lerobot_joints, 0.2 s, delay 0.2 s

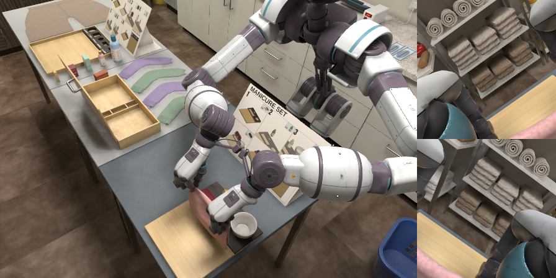R joints 85 5 -57 90 22 -96 54, 789 175 181, 2 0 -100, 100 7 2, 2, tips 22 35 153, 29 56 153, 6 58 153. L joints 106 64 -85 105 59 -59 46, 786 341 182, 3 0 -100, -100 3 -3, 2, tips 22 -35 153, 29 -58 153, 6 -58 153. Torso joints 463. Base. Camera 1104 685 1064, -41 -54 -73, -82 57 3
{"right_j1.pos": 85.0, "right_j2.pos": 4.5, "right_j3.pos": -57.0, "right_j4.pos": 89.6, "right_j5.pos": 22.2, "right_j6.pos": -95.7, "right_j7.pos": 54.1, "right_grip.pos": 1, "right_thumb_x.pos": 21.5, "right_thumb_y.pos": 35.1, "right_thumb_z.pos": 153.1, "right_index_x.pos": 29.3, "right_index_y.pos": 56.3, "right_index_z.pos": 152.6, "right_middle_x.pos": 5.6, "right_middle_y.pos": 57.7, "right_middle_z.pos": 152.8, "left_j1.pos": 106.4, "left_j2.pos": 64.1, "left_j3.pos": -84.9, "left_j4.pos": 104.6, "left_j5.pos": 58.9, "left_j6.pos": -59.3, "left_j7.pos": 46.3, "left_grip.pos": 2, "left_thumb_x.pos": 21.6, "left_thumb_y.pos": -35.5, "left_thumb_z.pos": 152.6, "left_index_x.pos": 29.5, "left_index_y.pos": -58.0, "left_index_z.pos": 153.3, "left_middle_x.pos": 6.2, "left_middle_y.pos": -57.6, "left_middle_z.pos": 153.2, "t1.pos": 463.3, "forward.pos": 0.0, "left.pos": 0.0, "turn_left.pos": 0.0}

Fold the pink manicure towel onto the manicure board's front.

{"right_j1.pos": 84.9, "right_j2.pos": 4.6, "right_j3.pos": -56.9, "right_j4.pos": 89.6, "right_j5.pos": 22.2, "right_j6.pos": -95.6, "right_j7.pos": 54.1, "right_grip.pos": 0, "right_thumb_x.pos": 22.5, "right_thumb_y.pos": 50.5, "right_thumb_z.pos": 149.0, "right_index_x.pos": 29.0, "right_index_y.pos": 50.9, "right_index_z.pos": 150.2, "right_middle_x.pos": 6.6, "right_middle_y.pos": 56.9, "right_middle_z.pos": 152.0, "left_j1.pos": 106.3, "left_j2.pos": 64.1, "left_j3.pos": -84.9, "left_j4.pos": 104.7, "left_j5.pos": 58.9, "left_j6.pos": -59.4, "left_j7.pos": 46.3, "left_grip.pos": 0, "left_thumb_x.pos": 22.8, "left_thumb_y.pos": -47.0, "left_thumb_z.pos": 149.7, "left_index_x.pos": 29.3, "left_index_y.pos": -50.4, "left_index_z.pos": 150.1, "left_middle_x.pos": 6.4, "left_middle_y.pos": -56.0, "left_middle_z.pos": 152.4, "t1.pos": 463.4, "forward.pos": 0.1, "left.pos": 0.0, "turn_left.pos": 0.0}
